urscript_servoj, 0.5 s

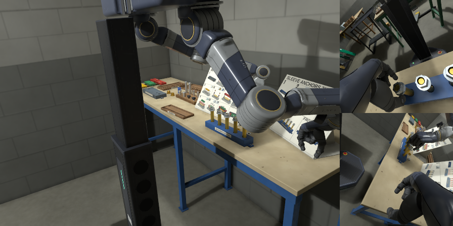R joints 84 50 -80 68 86 -90 -102, 376 -406 143, 0 0 -100, 14 99 0, 23, tips 16 20 124, 15 73 125, 7 43 74, -10 41 66, -21 39 60. L joints -13 63 -83 26 101 -91 -129, 433 -45 118, 0 1 -100, 97 26 0, 25, tips 14 -19 124, 15 -74 125, 7 -44 71, -10 -40 62, -22 -40 56. Torso joints 809. Base. Camera -358 -833 595, 42 83 -35, 87 -48 -8
servoj([1.4738, 0.8785, -1.3945, 1.1797, 1.4978, -1.5761, -1.7844]) # right
rq_move(193) # right
set_thumb([0.016, 0.020, 0.124]) # right
set_index([0.015, 0.073, 0.125]) # right
set_middle([0.007, 0.043, 0.074]) # right
set_ring([-0.010, 0.041, 0.066]) # right
set_little([-0.021, 0.039, 0.060]) # right
servoj([-0.2270, 1.0949, -1.4504, 0.4556, 1.7634, -1.5954, -2.2576]) # left
rq_move(188) # left
set_thumb([0.014, -0.019, 0.124]) # left
set_index([0.015, -0.074, 0.125]) # left
set_middle([0.007, -0.044, 0.071]) # left
set_ring([-0.010, -0.040, 0.062]) # left
set_little([-0.022, -0.040, 0.056]) # left
set_torso([0.809])
set_base([0.000, 0.000, 0.0000])

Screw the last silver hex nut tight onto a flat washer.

servoj([1.4753, 0.8778, -1.3951, 1.1814, 1.4972, -1.5760, -1.7843]) # right
rq_move(194) # right
servoj([0.0958, 1.0061, -1.4877, 0.8557, 1.7520, -1.2751, -1.6810]) # left
rq_move(187) # left
set_thumb([0.015, -0.018, 0.124]) # left
set_middle([0.007, -0.044, 0.073]) # left
set_ring([-0.010, -0.040, 0.066]) # left
set_little([-0.022, -0.040, 0.059]) # left
set_base([0.000, 0.000, -0.0001])
